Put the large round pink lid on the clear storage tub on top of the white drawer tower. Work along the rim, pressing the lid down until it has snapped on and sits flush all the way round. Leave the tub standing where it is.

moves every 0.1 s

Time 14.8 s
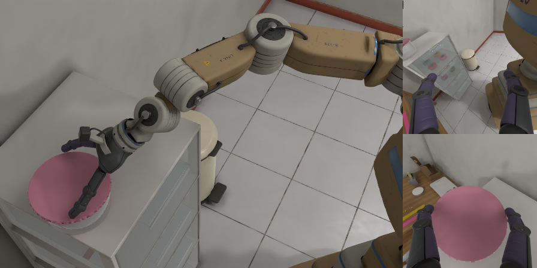C554 R437702371423560479474500597126t500423645i500575645e534657421 L573706310473546585596523518126t500575646i500426647e629698219

Rt500509502i500493502
Rt500505502i500489504
Rt500496499i500498500
Rt500498499
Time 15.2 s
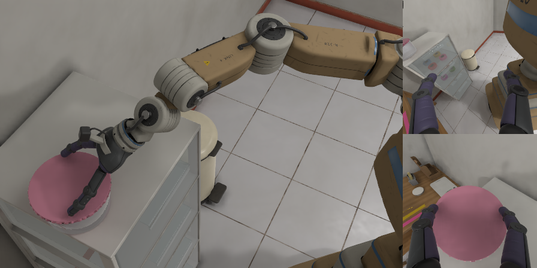C554 R437702371423560479474500597122t500428647i500566648e534657421 L573706310473546585596523518126t500575646i500426647e629698219

R502500501t500504501i500495501
R502504501t500519504i500476504
R501508501t500505501i500494501
R501509501t500509501i500485501
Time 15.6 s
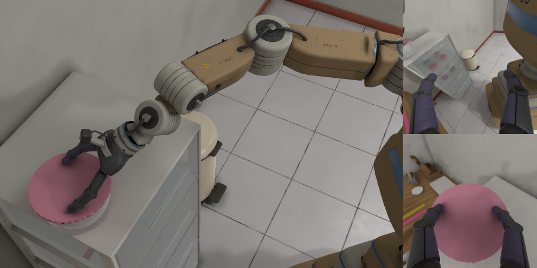C554 R437705371423560479474500597099t500438649i500554650e534659421 L573706310473546585596523518126t500575646i500426647e629698219

R502510501t500491497i500516496
R502513502t500492497i500517496
R502515502t500490496i500520495
Rt500491497i500520495
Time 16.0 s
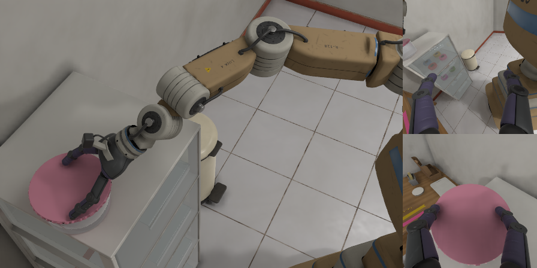C554 R438705369421558479473499596111t500432646i500560648e534660421 L574706310473546585596523518126t500575646i500426647e629698219

R501512506t500494497i500520494
R501505507i500518494
R501497506t500497499i500515495
R501490503499500498500
